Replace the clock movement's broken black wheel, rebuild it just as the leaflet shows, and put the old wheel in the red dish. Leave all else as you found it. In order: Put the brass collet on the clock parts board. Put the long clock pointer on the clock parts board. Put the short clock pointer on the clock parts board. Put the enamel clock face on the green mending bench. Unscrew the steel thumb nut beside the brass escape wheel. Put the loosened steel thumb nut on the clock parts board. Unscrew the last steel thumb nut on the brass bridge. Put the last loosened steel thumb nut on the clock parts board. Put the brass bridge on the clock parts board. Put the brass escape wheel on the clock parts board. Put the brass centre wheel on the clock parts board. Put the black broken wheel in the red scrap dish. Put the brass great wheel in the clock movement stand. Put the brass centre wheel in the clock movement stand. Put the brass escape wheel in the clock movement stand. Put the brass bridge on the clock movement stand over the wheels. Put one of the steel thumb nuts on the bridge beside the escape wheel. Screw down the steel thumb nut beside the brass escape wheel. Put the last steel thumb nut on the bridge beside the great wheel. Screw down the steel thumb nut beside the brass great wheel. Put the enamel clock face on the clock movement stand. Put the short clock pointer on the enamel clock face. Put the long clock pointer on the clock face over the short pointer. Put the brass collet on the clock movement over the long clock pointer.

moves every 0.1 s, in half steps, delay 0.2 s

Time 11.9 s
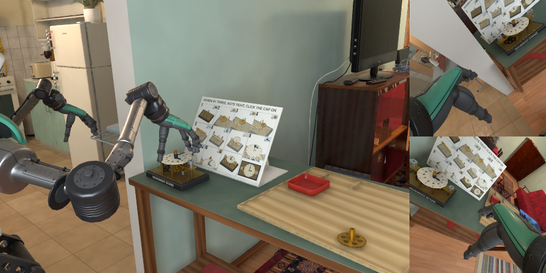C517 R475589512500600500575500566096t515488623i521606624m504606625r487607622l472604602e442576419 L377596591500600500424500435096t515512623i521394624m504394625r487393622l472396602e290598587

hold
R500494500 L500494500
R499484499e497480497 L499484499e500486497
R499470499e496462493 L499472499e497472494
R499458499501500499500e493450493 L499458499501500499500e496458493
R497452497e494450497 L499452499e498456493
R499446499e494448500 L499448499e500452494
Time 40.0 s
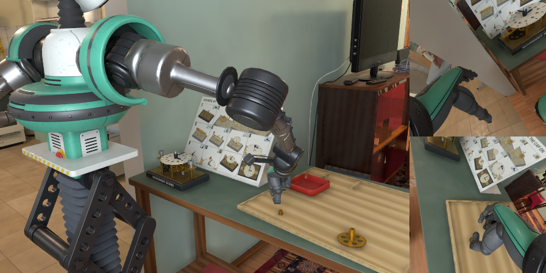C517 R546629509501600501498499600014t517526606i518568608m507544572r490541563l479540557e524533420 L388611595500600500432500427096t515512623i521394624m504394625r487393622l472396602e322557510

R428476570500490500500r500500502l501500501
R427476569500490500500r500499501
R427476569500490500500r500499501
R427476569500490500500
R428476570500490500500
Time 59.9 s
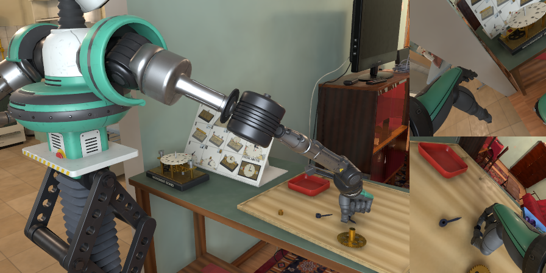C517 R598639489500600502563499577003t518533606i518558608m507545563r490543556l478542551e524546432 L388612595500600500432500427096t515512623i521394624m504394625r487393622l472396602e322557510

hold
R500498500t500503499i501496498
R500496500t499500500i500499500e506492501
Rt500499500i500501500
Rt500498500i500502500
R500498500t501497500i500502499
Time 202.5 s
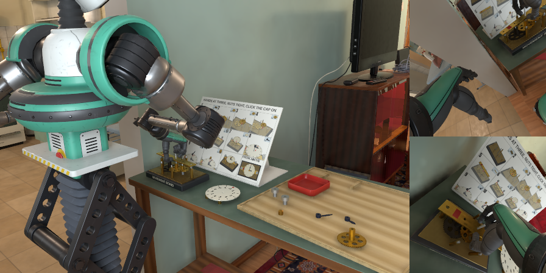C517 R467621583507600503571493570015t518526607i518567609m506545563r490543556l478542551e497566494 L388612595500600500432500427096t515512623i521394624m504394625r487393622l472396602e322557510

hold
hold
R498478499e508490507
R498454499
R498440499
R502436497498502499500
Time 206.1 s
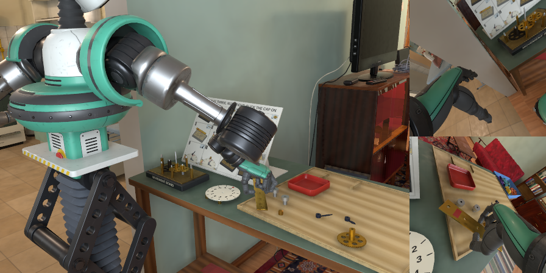C517 R538630515506600499600494496015t517526606i517567608m506545563r490543556l478542551e521555436 L388611595500600500432500427096t515512623i521394624m504394625r487393622l472396602e322557510

R500524500
R499516502501500498500
hold
R498506499
hold
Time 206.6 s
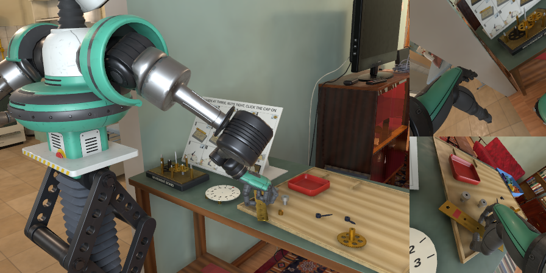C517 R538639515507600499600493496015t517526607i517567607m506545563r490543556l478542551e519558438 L388611595500600500432500427096t515512623i521394624m504394625r487393622l472396602e322557510

hold
Rt500503499i501495498
R498504499t500500501i500499500
Rt500499500i500501500
Rt500498500i500502500
R501502498t500497500i500502500
R500496500t499497500i499503500
R497480501t499493500i499507500m500499504r500499504l501498502
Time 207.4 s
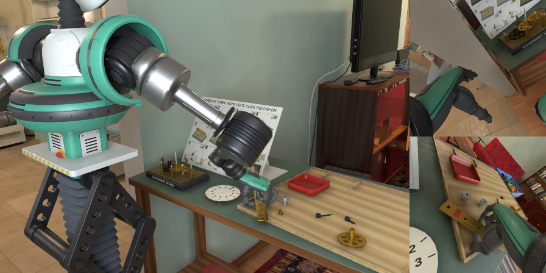C517 R538639515507600499600493496018t517524606i517569607m506545563r490543556l478542551e519558438 L387612595500600500432500427096t515512623i521394624m504394625r487393622l472396602e322557510

R494466503499496502500t500502500i500498501m500499511r500497510l501497509
R482464515499486502500t501503500i501497500r500498509l501498508
R470470529499478502500t501507499i501494499m500500504r500500504l500500504
R461476540499470502500t500501500i500497500m500500502r500500502l500500501
R454480545499466502500t500499500i500499500e507496516
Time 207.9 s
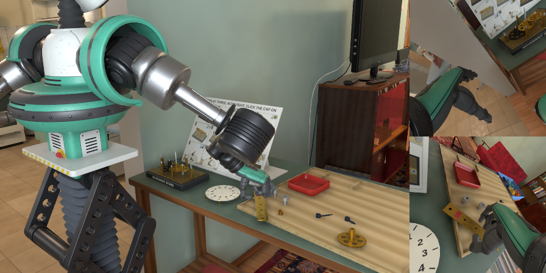C517 R535633518506600499600494503018t517523606i517570607m506544573r490540565l479539559e520557437 L388611595500600500432500427096t515512623i521394624m504394625r487393622l472396602e322557510

R451482546499464502500t500501499i500497499m500500499r500500499l501500500
R453480547499464502500t501502500i500500501m500500501r500500501l500500501
R453480547499464502500t500502500i500498500m500501500r500501500l500501500
R451480546499464502500i500501501m500500501r500500501l500500501
R451480546498464503500
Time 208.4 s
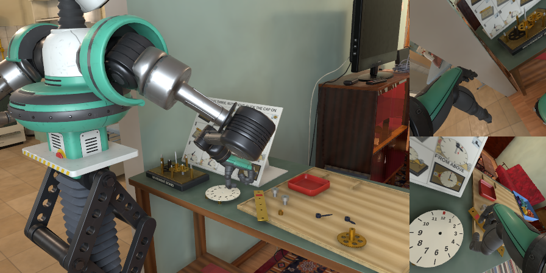C517 R523627530505600500594495535014t517526606i517567607m506543574r490540566l479539559e521556441 L388612595500600500432500427096t515512623i521394624m504394625r487393622l472396602e322557510

R453480547498464503500
R451480546499464502500e506496526
R451480546501464503500e508494527
R454480545501464503500
R452482544499464502500
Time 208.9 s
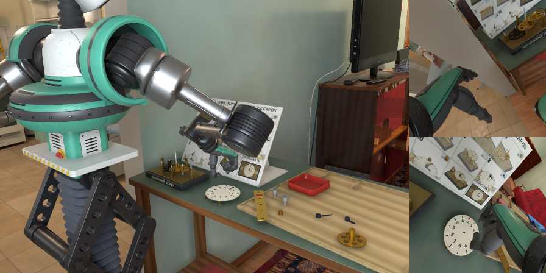C517 R509622542504600499576497565014t517526606i517568608m506543574r490540566l479539560e522557448 L388612595500600500432500427096t515512623i521394624m504394625r487393622l472396602e322557510

R453480547499464502500
R453480547501462503500
R453478547501462503500
R452480544501464503500e502490540
R454480545501464503500
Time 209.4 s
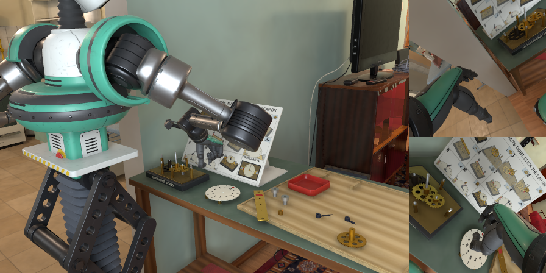C517 R496616555503600500549498587014t517526606i517568608m506543574r490540566l479539560e522557456 L388612595500600500432500427096t515512623i521394624m504394625r487393622l472396602e322557510

R453480547499464502500
R451480546499464502500
R451482546501464503500
R454484545502464501500
R456488542502466501500e493486544
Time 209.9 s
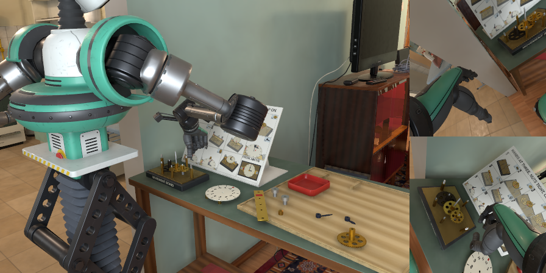C517 R483611567502600500517499599014t517526606i517568608m506543574r490540566l479539560e522554468 L388612595500600500432500427096t515512623i521394624m504394625r487393622l472396602e322557510

R463502532501474503500
R477516521501482503500
R490534510
R498546503
R500548500
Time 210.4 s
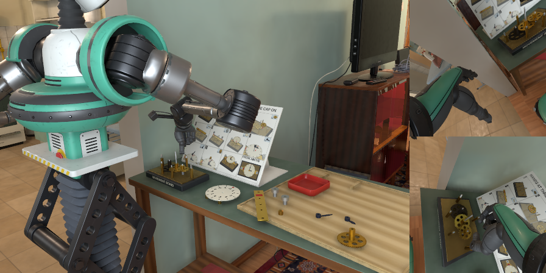C517 R473612576500600501492499600014t517526606i517568608m506543574r490540566l479539560e519553478 L387612595500600500432500427096t515512623i521394624m504394625r487393622l472396602e322557510

R500542500
R500528500
R500514500
hold
hold
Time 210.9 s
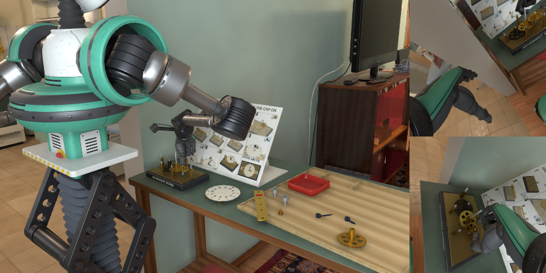C517 R473622577500600501492499600014t517526606i517568608m506543574r490540566l479539560e516557479 L388612595500600500432500427096t515512623i521394624m504394625r487393622l472396602e322557510

R501500498
hold
R500500500
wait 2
R502510501501498498500
R502520501
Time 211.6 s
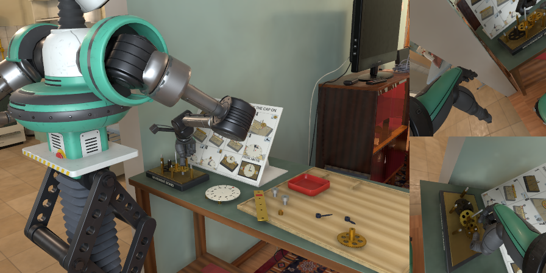C517 R473623577500600501493499600014t517526606i517568608m506543574r490540566l479539560e516558478 L388612595500600500432500427096t515512623i521394624m504394625r487393622l472396602e322557510

R503522499
R501520498t500502500i500497500
R500514500t501505500i501495500
Ri501495500
Ri500495500
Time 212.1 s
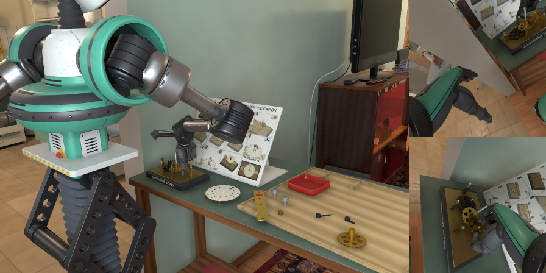C517 R474628577501600502492498600012t517527606i517566608m506543574r490540566l479539560e515559478 L388612595500600500432500427096t515512623i521394624m504394625r487393622l472396602e322557510

R500500500i500495500
Rt500502500i501495500
Rt500502500i501495500
Rt500499500i500499499
Rt500503498i500496497m500500499r500500499l500500499
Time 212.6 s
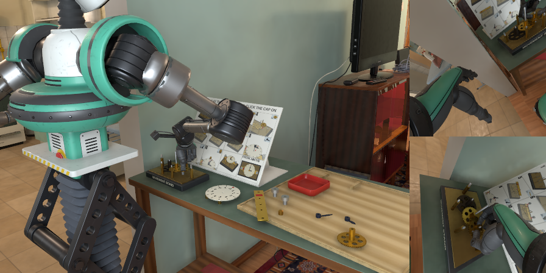C517 R474628577501600502492498600004t518532606i519559608m506543574r490540566l479539560e515559478 L388612595500600500432500427096t515512623i521394624m504394625r487393622l472396602e322557510

Rt501507496i501493495m500500497r500500497l501500497
Rt501509496i502491495
R500496500t500506497i501492496m500500497r500500497l501501497
R500490500t500502499i501495498m500500497r500500497l501500497
R498480499t499501499i501496498m500500497r500500497e507486504
